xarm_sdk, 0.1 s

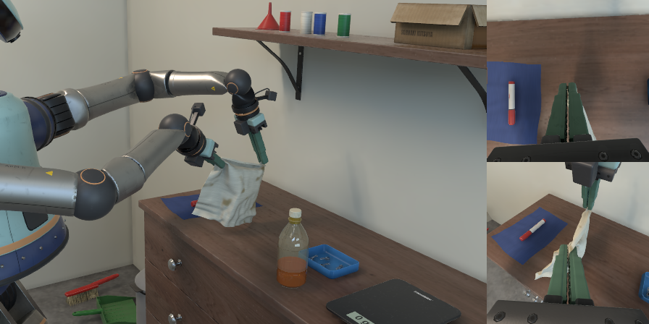R 429 350 198, 23 82 -53, 96 -27 0, 2. L 517 492 180, 27 29 -92, 75 -67 1, 2. Camera 727 -935 581, -17 95 -28, 98 19 3
right.set_servo_cartesian([428.7, 349.8, 198.4, -179.9, -57.9, 74.1])
right.set_gripper_position(20)
left.set_servo_cartesian([517.0, 491.5, 180.4, 179.6, -23.3, 48.4])
left.set_gripper_position(21)

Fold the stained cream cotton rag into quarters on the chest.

right.set_servo_cartesian([442.2, 336.9, 173.6, -180.1, -56.7, 72.2])
right.set_gripper_position(0)
left.set_servo_cartesian([531.7, 479.6, 155.3, 179.8, -24.4, 48.6])
left.set_gripper_position(0)
